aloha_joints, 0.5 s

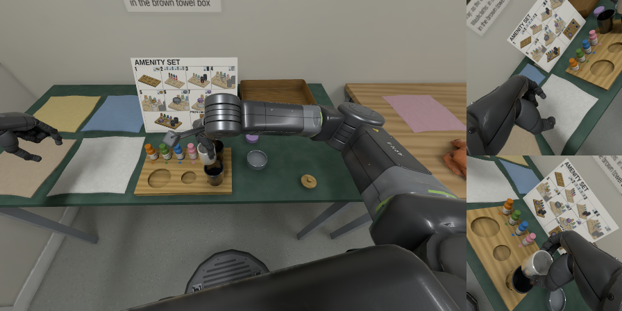R joints 74 25 -75 118 44 -92 69, 426 -8 174, 0 -1 -100, 96 28 0, 44, tips 16 13 124, 24 73 126, 5 71 126, -10 43 56, -22 42 51. L joints 38 64 -12 96 83 -83 -20, 468 409 223, 0 0 -100, -82 57 0, 27, tips 15 -18 124, 16 -76 125, 6 -43 74, -10 -40 66, -21 -39 60. Torso joints 329. Base. Head -12 52. Camera 74 -14 592, 59 -13 -80, -21 -98 1
[0.662, 1.115, -0.210, 1.668, 1.450, -1.453, -0.354, 0.28, 0.015, -0.018, 0.124, 0.016, -0.076, 0.125, 0.006, -0.043, 0.074, -0.010, -0.040, 0.066, -0.021, -0.039, 0.060, 1.284, 0.442, -1.314, 2.065, 0.767, -1.597, 1.196, 0.46, 0.016, 0.013, 0.124, 0.024, 0.073, 0.126, 0.005, 0.071, 0.126, -0.010, 0.043, 0.056, -0.022, 0.042, 0.051, 0.329, 0.000, 0.000, 0.000, -0.209, 0.909]

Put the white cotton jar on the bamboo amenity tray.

[0.661, 1.115, -0.210, 1.671, 1.449, -1.452, -0.351, 0.28, 0.015, -0.018, 0.124, 0.016, -0.076, 0.125, 0.006, -0.043, 0.074, -0.010, -0.040, 0.066, -0.021, -0.039, 0.060, 1.264, 0.235, -1.392, 1.872, 0.701, -1.505, 1.159, 0.30, 0.017, 0.038, 0.119, 0.022, 0.060, 0.123, 0.006, 0.060, 0.122, -0.010, 0.043, 0.056, -0.021, 0.042, 0.051, 0.330, 0.000, 0.000, 0.000, -0.209, 0.908]
